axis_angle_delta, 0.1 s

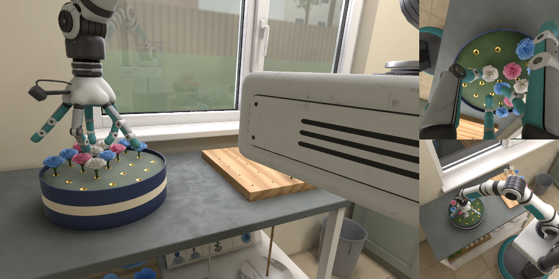R 599 248 175, 1 1 -100, 75 -66 1, 49, tips 0 -32 146, 111 -36 131, 19 26 147, -19 27 146, -113 -37 129. Base. Camera 8 370 347, 76 -59 -28, -61 -79 3

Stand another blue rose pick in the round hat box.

position: 0.0 -2.1 2.3; rotation: -0.44 0.89 -0.14 0.1; gripper: 5.6; thumb: 0.0 -0.4 0.0; index: 0.2 0.0 -0.2; middle: 0.2 0.3 -0.1; ring: -0.2 0.2 0.0; little: 0.1 0.1 0.1
